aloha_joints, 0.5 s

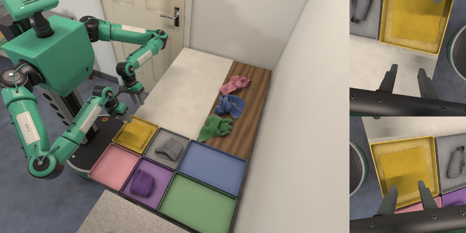R joints 68 35 -77 129 58 -93 -3, 470 -72 135, 31 13 -94, 95 0 31, 40. L joints 73 34 -82 129 59 -91 0, 468 63 136, 31 -12 -94, -95 0 -31, 40. Torso joints 609. Base. Camera 985 -563 1013, -26 56 -79, 91 42 0
[1.279, 0.596, -1.439, 2.245, 1.037, -1.580, 0.008, 0.36, 1.191, 0.603, -1.350, 2.250, 1.005, -1.630, -0.045, 0.36, 0.609, 0.000, 0.000, 0.000]

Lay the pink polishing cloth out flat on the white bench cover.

[1.280, 0.593, -1.439, 2.245, 1.037, -1.581, 0.009, 0.36, 1.191, 0.606, -1.349, 2.252, 1.005, -1.630, -0.045, 0.36, 0.609, 0.041, 0.132, -0.002]
